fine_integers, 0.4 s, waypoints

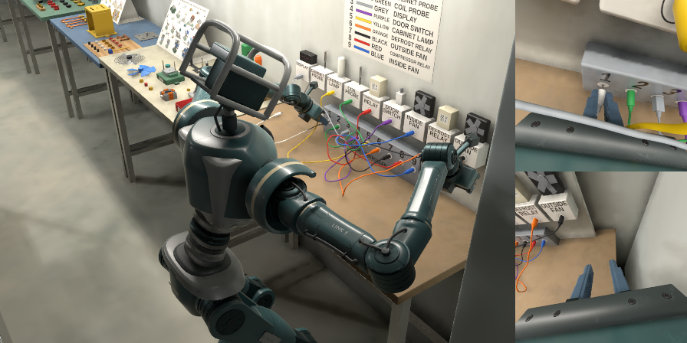R 475 -381 245, 69 14 -71, 21 -98 0, 30. L 634 386 69, 70 0 -72, 1 -100 0, 12. Base. Camera -545 -1106 1021, 43 73 -53, 85 -53 -4
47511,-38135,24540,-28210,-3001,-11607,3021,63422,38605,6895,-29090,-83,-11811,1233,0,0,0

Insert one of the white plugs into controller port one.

47538,-38131,24532,-28205,-3051,-11566,3020,63867,38564,6695,-29152,-109,-11685,41,-9,-36,-2
